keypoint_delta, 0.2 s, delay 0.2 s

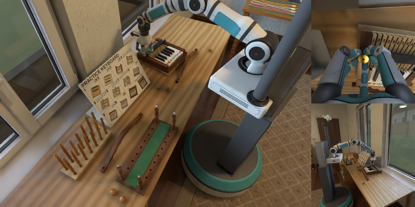R -71 923 1214, -1 100 0, 99 1 12, 26, tips 0 -20 146, 18 -10 146, 16 15 146, -8 20 146, -20 -3 146. Base. Camera 1017, 0 77 63, 100 0 0

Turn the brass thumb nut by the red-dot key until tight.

R500501501496500498509499501t500496500i505500499m501504500r496501500l497497500 B500500500
